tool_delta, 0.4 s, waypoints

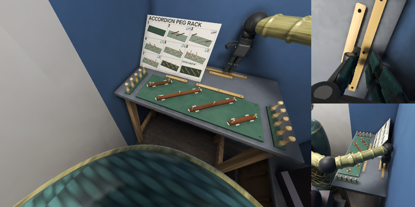R 464 397 621, 0 100 0, 42 0 91, 23. Base. Camera 435, 0 77 64, 100 0 0

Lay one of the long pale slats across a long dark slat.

R502499530499500501500 B500500500
